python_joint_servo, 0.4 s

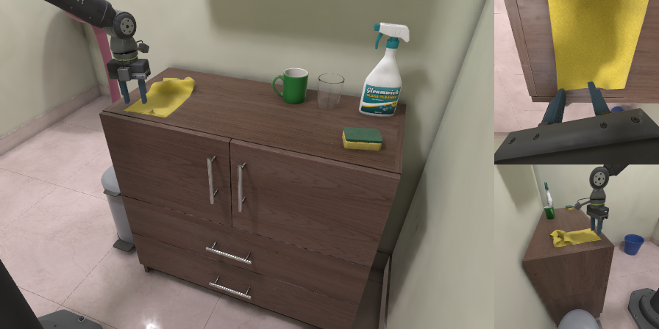R joints 19 43 84 -2 53 -35, 556 -188 553, 0 -2 -100, 29 -96 2, 44. Camera -261 -879 1042, 75 29 -59, 36 -93 0
arm.servo_j([0.330, 0.749, 1.466, -0.027, 0.918, -0.606])
arm.gripper.move(0.044)

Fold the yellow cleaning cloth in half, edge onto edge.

arm.servo_j([0.320, 0.720, 1.522, -0.030, 0.892, -0.695])
